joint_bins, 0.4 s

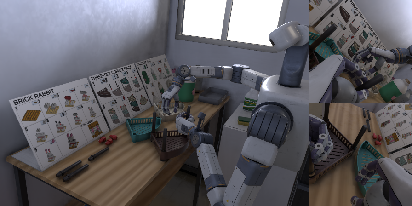R joints 86 49 -87 88 110 -64 -27, 567 -182 108, -18 1 -98, 44 90 -7, 30, tips 15 24 124, 24 70 125, 6 69 125, -10 40 66, -22 39 59. L joints 6 8 -44 119 -6 -29 105, 458 -128 133, 21 -98 0, -98 -21 0, 10, tips 15 -32 124, 25 -57 126, 7 -58 125, -10 -43 56, -22 -42 51. Torso joints 655. Camera 32 1022 659, 44 -82 -36, -87 -49 6

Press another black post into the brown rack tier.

128 128 128 128 128 128 128 81 128 128 128 128 128 128 128 128 128 128 128 128 128 128 128 126 128 128 126 130 127 129 0 129 127 128 128 128 128 127 129 128 128 128 128 128 128 128 128
